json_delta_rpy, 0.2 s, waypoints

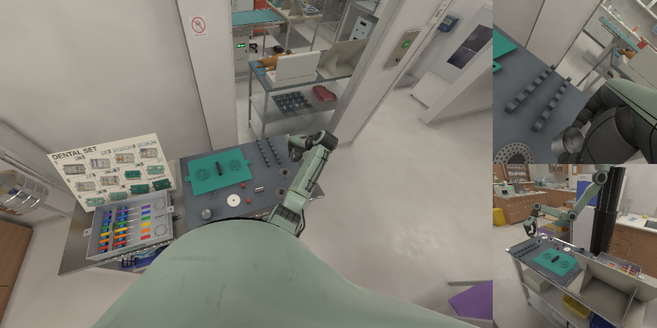R 643 -312 961, 1 0 -100, 98 19 1, 22, tips 20 27 149, 20 85 150, 8 52 79, -13 49 71. Base. Camera 102 -9 1699, 57 -6 -82, -11 -99 0

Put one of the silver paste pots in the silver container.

{"arm": {"position": {"x": -11.0, "y": 46.4, "z": 11.9}, "rotation": {"roll": 0.1, "pitch": 0.5, "yaw": 2.5}, "grip": 0.06, "thumb": {"thumb_x": 1.0, "thumb_y": 12.6, "thumb_z": -2.8}, "index": {"index_x": 1.4, "index_y": -12.1, "index_z": -2.3}, "middle": {"middle_x": 0.0, "middle_y": 0.0, "middle_z": -1.9}, "ring": {"ring_x": 0.0, "ring_y": 0.4, "ring_z": -2.2}}}
